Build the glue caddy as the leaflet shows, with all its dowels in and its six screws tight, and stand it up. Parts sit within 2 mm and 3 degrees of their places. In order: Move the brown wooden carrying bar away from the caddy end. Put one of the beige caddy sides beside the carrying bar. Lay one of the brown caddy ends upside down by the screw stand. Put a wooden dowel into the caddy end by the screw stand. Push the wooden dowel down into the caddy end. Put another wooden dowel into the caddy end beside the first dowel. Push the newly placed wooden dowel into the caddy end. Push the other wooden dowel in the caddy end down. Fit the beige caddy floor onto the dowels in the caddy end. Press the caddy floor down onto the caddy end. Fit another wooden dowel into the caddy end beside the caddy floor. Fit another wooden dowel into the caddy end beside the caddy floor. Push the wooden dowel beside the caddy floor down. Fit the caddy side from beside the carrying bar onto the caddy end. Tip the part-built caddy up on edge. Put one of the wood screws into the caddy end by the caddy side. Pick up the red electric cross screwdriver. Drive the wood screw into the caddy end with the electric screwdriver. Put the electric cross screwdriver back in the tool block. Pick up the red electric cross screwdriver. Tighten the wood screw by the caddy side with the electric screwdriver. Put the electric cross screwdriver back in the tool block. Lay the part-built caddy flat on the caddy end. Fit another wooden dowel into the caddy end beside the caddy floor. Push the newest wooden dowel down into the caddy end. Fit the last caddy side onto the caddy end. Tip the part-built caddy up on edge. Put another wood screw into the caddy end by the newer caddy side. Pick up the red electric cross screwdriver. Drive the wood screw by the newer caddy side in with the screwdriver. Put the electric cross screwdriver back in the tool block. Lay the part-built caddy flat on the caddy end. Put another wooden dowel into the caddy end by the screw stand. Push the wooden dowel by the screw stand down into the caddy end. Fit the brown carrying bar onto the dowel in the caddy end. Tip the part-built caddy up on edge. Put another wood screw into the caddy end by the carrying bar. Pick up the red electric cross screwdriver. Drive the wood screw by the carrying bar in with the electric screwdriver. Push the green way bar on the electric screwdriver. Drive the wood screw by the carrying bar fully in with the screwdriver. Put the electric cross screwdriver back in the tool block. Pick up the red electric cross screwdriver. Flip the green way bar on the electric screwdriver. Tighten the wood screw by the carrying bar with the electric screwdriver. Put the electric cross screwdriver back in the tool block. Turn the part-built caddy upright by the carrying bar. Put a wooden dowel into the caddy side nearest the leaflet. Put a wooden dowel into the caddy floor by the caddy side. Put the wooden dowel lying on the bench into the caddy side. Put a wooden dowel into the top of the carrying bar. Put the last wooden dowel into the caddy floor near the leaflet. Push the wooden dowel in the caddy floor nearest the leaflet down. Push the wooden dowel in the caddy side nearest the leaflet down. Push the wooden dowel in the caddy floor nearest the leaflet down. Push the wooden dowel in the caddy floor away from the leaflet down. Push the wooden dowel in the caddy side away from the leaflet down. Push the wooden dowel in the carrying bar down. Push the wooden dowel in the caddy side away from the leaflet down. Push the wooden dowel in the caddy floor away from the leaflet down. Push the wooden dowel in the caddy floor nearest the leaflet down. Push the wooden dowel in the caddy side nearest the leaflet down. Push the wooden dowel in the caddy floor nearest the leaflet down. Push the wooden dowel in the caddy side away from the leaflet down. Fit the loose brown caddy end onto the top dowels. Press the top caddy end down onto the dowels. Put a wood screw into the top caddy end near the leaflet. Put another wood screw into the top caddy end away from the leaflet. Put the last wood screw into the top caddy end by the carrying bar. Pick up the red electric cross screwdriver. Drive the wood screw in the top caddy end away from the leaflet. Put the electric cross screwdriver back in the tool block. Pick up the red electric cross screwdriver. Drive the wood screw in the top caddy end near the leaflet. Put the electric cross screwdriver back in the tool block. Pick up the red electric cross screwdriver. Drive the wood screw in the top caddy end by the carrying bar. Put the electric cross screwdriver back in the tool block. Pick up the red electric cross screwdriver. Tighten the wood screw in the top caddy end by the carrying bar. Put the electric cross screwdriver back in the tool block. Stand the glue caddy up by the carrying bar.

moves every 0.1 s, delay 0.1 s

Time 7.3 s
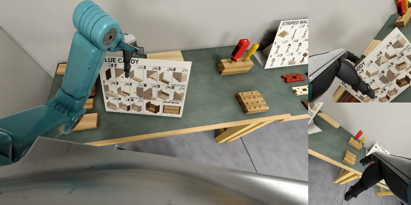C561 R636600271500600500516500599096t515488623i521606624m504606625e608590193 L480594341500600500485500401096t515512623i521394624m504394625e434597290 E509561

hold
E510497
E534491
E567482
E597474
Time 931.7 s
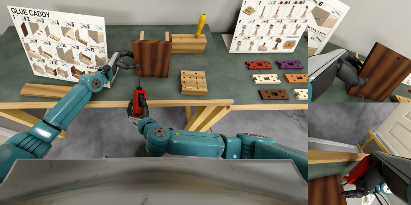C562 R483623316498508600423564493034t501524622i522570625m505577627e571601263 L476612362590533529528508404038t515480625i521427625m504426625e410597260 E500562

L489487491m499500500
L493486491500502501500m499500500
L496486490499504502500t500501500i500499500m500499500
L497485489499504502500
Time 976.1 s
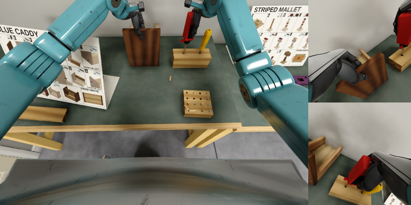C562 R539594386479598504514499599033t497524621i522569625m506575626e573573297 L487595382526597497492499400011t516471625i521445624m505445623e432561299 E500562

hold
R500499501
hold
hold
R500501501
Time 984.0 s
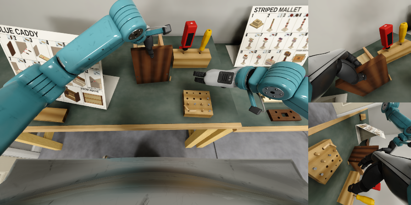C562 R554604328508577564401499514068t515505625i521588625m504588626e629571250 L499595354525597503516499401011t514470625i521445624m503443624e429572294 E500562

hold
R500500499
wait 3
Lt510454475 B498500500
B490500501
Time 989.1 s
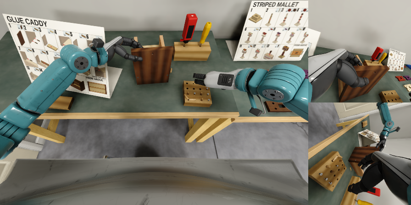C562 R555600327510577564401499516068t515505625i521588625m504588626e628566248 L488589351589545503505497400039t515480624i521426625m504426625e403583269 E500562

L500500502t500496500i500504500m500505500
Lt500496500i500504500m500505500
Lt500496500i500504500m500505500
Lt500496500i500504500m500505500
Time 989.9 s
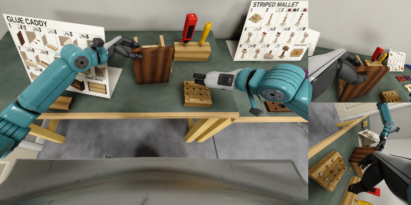C562 R555600327510577564401499516068t515505625i521588625m504588626e628566248 L488589352589545503505497400019t515471625i521436625m504439625e404583269 E500562

L500502501t500501500i500504500m500505500
L501505500502500500500i500504501m500499500
L502507497504500501500i500504500
L502506495506500501500i500505500
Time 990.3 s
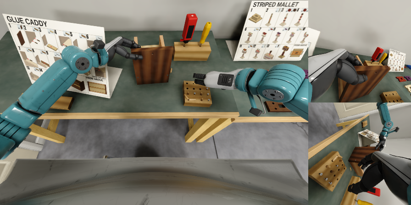C562 R555600327510577564401499516068t515505625i521588625m504588626e628566248 L489590352589546504505500400017t515473625i521440626m504441626e404583269 E500562

L501503492509500501500t500490498i500507498m500504499
L501502488511500501500t503472490i499519492m501511496
L502502484510500501500t505459479i498530484m501516492
L502502483509500501500t506456475i498534481m501517491
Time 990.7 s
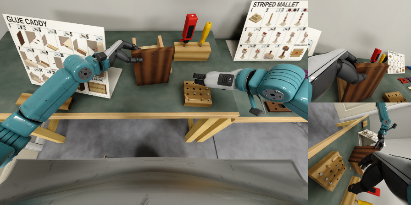C562 R555600327510577564401499516068t515505625i521588625m504588626e628566248 L489591349588546511505514401012t516467624i521439626m504441625e403586264 E500562

L502502482509501501500t504458475
L502502482510501501500t503458476i498535481
L503503483510501501500m499515492
L503504483509501501500
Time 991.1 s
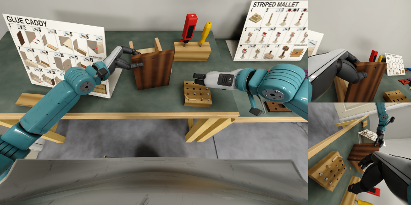C562 R555600327510577564401499516068t515505625i521588625m504588626e628566248 L489592342587545518505529404010t520466624i520439626m505443625e403590255 E500562

L503505483509501501500
L503506483509501501500t499459476i499536480m502512494
L502506488
L501505494501501501500
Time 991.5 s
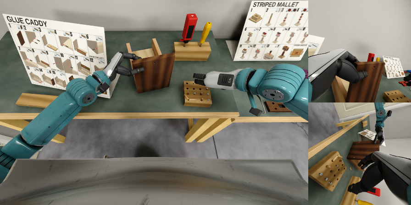C562 R555600327510577564401499516068t515505625i521588625m504588626e628566248 L490592337587543524505540409009t522466623i520438626m505444624e404593249 E500562

Lt496460477
hold
hold
R495502499501499500500
R489505498501497500500t500499500i500501500m500501500 Lt495460476
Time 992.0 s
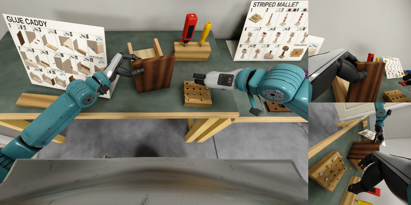C562 R555600327510577564401499516068t515505625i521588625m504588626e628566248 L490592337587543523505540409009t522465623i520438626m505444624e403592249 E500562

R483507497502495500500
R479508496503493500500 Lt494460477
R477508495503493500500
R477509495503493500500i500501500m500501500
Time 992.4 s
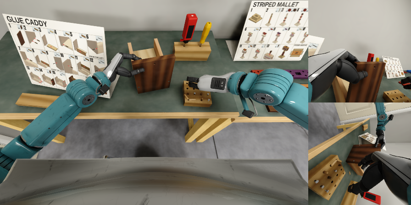C562 R547603325504574567400499507069t515504625i522589625m504589626e624572249 L490592337587543523505540409009t522465623i520438626m505444624e403592249 E500562

R477510496503493500500
R477510496503493501500t500499500 Lt493460477i498537479
R478510496503493501500
R478510495503493500500t500499500i500501500m500501500
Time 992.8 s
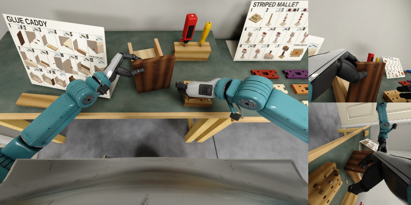C562 R538606324498572570400498499070t515504625i522590625m504590626e620576251 L490592337587543523505540409010t522465623i521438626m505444624e403592249 E500562

R477510495503493500500 Lt491460477
R476510496503493500500
R477511499502494500500
R478513502502495500500
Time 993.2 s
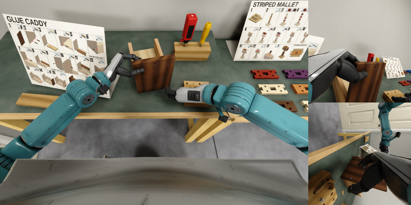C562 R527611322490568573401499487072t515503625i522590625m504590626e613582254 L490592337587543523505540408010t521465623i521438626m505444625e403593249 E500562

R478513504502495501500
R478513505502495501500 Lt490460477
R478514505502495500500
R479514505502495500500
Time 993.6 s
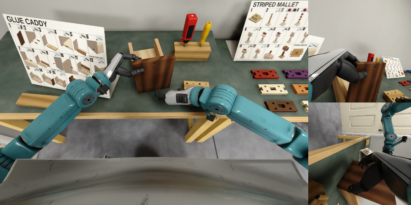C562 R517617324484566574402499480072t515503625i522590625m504590626e607587257 L490592337587543523505540408010t521465623i521438626m505444625e403593249 E500562

R479514505502495500500
R480514505502495500500
R480514505502496500500
R480514505502496500500
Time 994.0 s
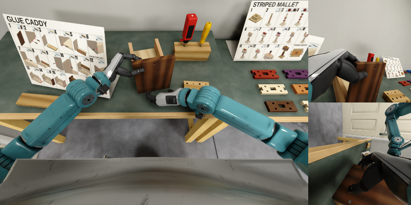C562 R509622326479564574404499473072t515503625i522590625m504590626e602589261 L490592337587543523505540408010t521466623i521438626m505444625e403593249 E500562

R481514506502495501500
R483514508501496501500
R488512509501498500500
R492509509
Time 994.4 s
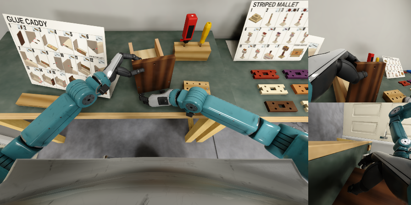C562 R500629330474562574406500467072t515503625i522590625m504590626e594590267 L490592337587543523505540408010t521465623i521438627m505444625e404593249 E500562

R497506508
R498504505
hold
hold
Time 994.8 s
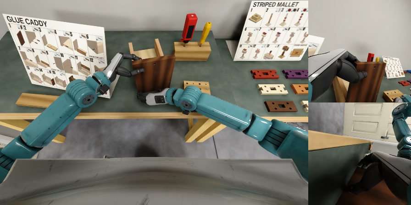C562 R498632332474561575406500467072t515503625i522590625m504590626e592590268 L490592337587543523505540408010t521465623i521438627m505444625e403593249 E500562

hold
R499500502
R499501504499502500500
R499501504
R499501505
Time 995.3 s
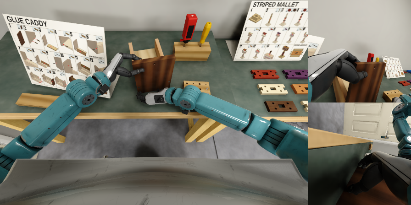C562 R498632333475562574405500468072t516503625i522590625m504590626e592590269 L490592337587543523505540408010t521465623i521438627m505444625e403593249 E500562

R499500507501501500500 L501504499500500501500
R499500509e495501501 L501503498
R500500512t497500500 L501503498499500500500
R500500515501501500500 L501503498
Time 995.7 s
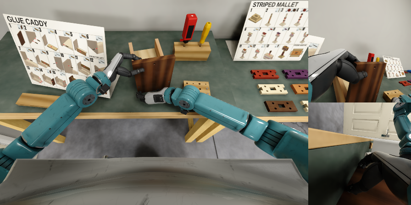C562 R499633334476562575405500469072t518503625i522590625m505590625e591592269 L491593337587543524506539408010t520465623i521438627m505443625e405594249 E500562

R500500516t496499499m499500500 L502504499
R500500515500502500500t495499499 L502504499499500501500
R500499515t494498499
R500499515501502500500t494498500 L502504498499501500500i497536480
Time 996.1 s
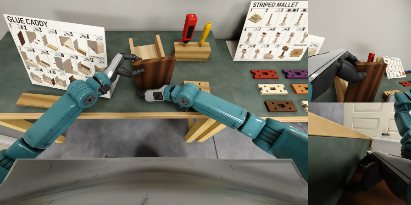C562 R498633338477562575404500471072t518504624i522590625m505592625e590591271 L491593337587543524507538408011t518466623i521438626m505442625e407595248 E500562

R500498515t493497500m499498501 L501505499499501500500
R501498514501501500500 L501506498499500500500
R500498513501501500500t492496500m498497501 L501506498499500501500
R500498513501502500500 L501506498498500501500
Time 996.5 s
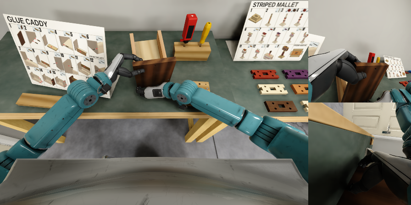C562 R498633341479562575404500473071t518505625i522590625m505593625e588591272 L492593337587543525508537407011t516466623i522439626m505441625e408596247 E500562

R500498512t491495499m498497500 L500506499
R500498511m498497500 L500506499t495461477i496534481m500517492
Rt491495499 L500506499
R501498507t491495498m499497500
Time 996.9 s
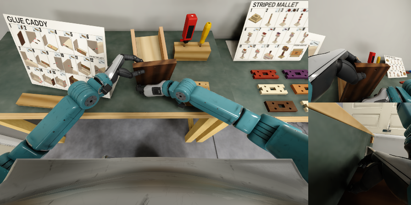C562 R498634344480563575403500474071t517504625i522590625m504591626e587591274 L492594337587543525509536407011t514466623i523440626m506440625e409597247 E500562

Rt490495498 Li496533482
hold
Rm499497500 L499505499
R501497507 L499505496499500501500
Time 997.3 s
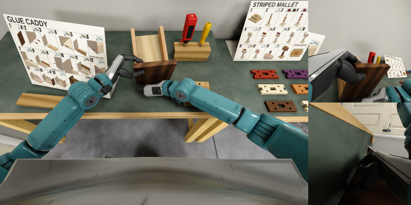C562 R498634344480563575403499474072t516504624i522590625m504591626e587591274 L492594337587543525509535407011t513466623i522440626m506440625e408597246 E500562

Rt490495499 L498506494498500501500t499460478i496533482
R501496507 L498506492500500501500
Rt490495499 L498506492503500501500
Rm499497499 L499507493504501501500
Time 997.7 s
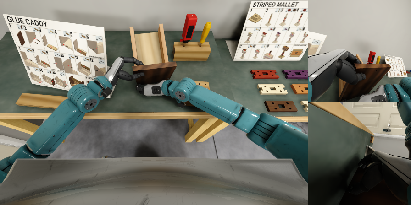C562 R498634344480563575403499474072t515503625i522590625m504590626e586591274 L492595334586543526510535407011t512467623i523441626m506440625e409598244 E500562

R501496504t495497499m500499499 L499507494504501502500t501459477i496531483
R501495499t499505500i499496500m500497499 L499506496503501502500
R502495493t500515500i499490500m500494500 L499506498
R503496483501500500500t500529497i499480499m500490499 L499506499501501501500t503459478
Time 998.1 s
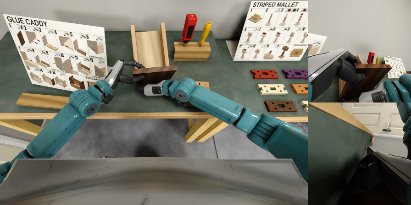C562 R498632343480562576403500475063t515508625i521586625m504588625e587591272 L492596332586542528510540409011t512467623i522441626m506440625e409598241 E500562

R504498475t502532495i500478498m500488499 L499506499
R505496474t500491500i501506500m500501501
R506494476500501500500t499484502i501509501m500500501 L499506499
R510492478498504500500t499482502i500511501m500502501 L499506499501501501500
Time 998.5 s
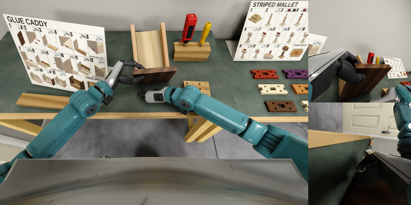C562 R500630333480562576403500475047t516518624i521579625m504582625e592595264 L492596332586542528509541409011t512467623i522441626m507440625e409598240 E500562

R514490480497506500500t499497500i500499500m500496500 L500506499t504459477m498518491
R516490483497507500500 L500506499500500502500
R516490485496507499500t500505500 L500506499500500502500
R517489485496507499500t500502500m501500500 L499507499
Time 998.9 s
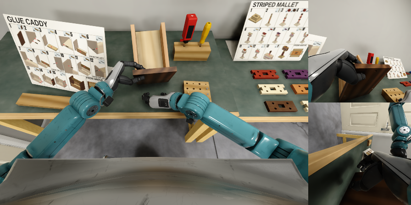C562 R508626325488566574401499485048t515516624i521579626m504579625e596597255 L492596332586542529509543410011t512467623i522441626m500441625e409598240 E500562

R517488484496508500500t501511498i500493499m500497499 L499507499500500501500
R517488484496508500500t500502500i500498500m500498500 L500507498
R516488484497507500500t500503500i500495500m500495500 L500507498
R518489488497506500500t499502501i500496501e507500484 L500507498500500501500
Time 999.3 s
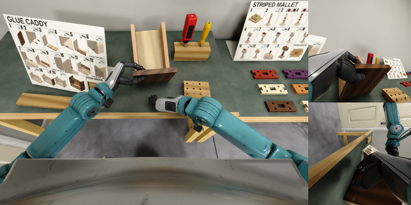C562 R515621317496570572400498496039t516521624i521575625m504576625e599597247 L492596331586542529509544411011t512467623i522441626m500441625e409598239 E500562

R521490494497506499500i500495500m500495500
R523491500497506499500t500504499i500496499m500498500
R525491504497506500500t501514497i499490498m500495499 L500506499t505459477i497532482m505519490
R525492506497505500500t500499500i500500501m500498500 L500507497501500502500
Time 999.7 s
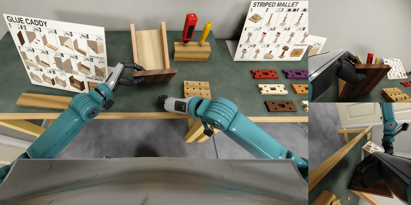C562 R524616316502573568400499505026t515528623i521567625m504571625e604593243 L491595330586541530509545411011t512467623i522441626m501440625e408597238 E500562

R525493506498505500500t500502500i500499500 L500508495503500502500
R525492506498505500500t499493502i500504501 L501508494503500501500
R525491505497505500500t500496501 L501508494503501501500t505459477m501518490
R525492506497505500500 L501508494503501502500
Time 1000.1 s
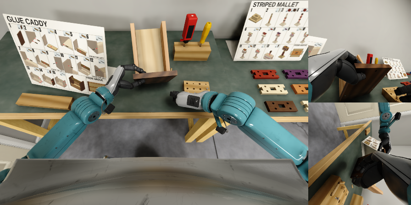C562 R534613317507575566401499511028t515526624i521568625m504570625e609590242 L491596328586541532509549413011t513467623i522441626m504440626e408598236 E500562

R525493507498504499500 L501507495504500502500
R524494509499503499500 L501507495504500501500
R523496511 L501508494503500501500t506459477m499518491
R523497513 L501508494503500502500
